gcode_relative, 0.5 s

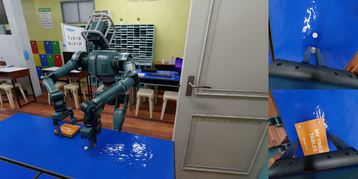R 511 -5 33, 0 18 -98, 100 4 1, 107. L 594 236 43, 0 0 -100, -100 -4 0, 16. Base. Camera 1062 596 540, -90 -28 -33, -30 95 1

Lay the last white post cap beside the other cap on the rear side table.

T1 G91 G1 X0.0 Y2.2 Z2.0 A-9.3 B-0.4 C-0.1 S103.6
T2 G91 G1 X2.3 Y14.4 Z-18.5 A-0.2 B-0.3 C0.5 S0.1
